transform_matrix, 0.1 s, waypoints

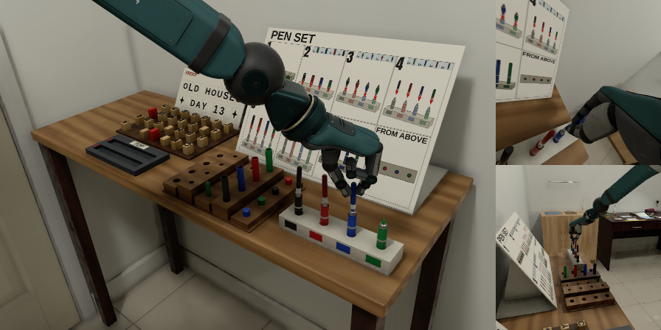R 692 -293 914, 15 3 -99, 83 -55 10, 0, tips 16 38 124, 16 56 124, 7 45 63. Camera 322 -692 1257, 39 78 -48, 88 -48 -7
matrix: 0.543 0.827 0.146 0.692 0.833 -0.553 0.033 -0.293 0.108 0.103 -0.989 0.914; gripper: 0.000; thumb: 0.016 0.038 0.124; index: 0.016 0.056 0.124; middle: 0.007 0.045 0.063

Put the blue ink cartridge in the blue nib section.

matrix: 0.538 0.832 0.139 0.691 0.838 -0.546 0.024 -0.294 0.096 0.103 -0.990 0.909; thumb: 0.018 0.048 0.120; index: 0.018 0.046 0.121; middle: 0.007 0.044 0.064
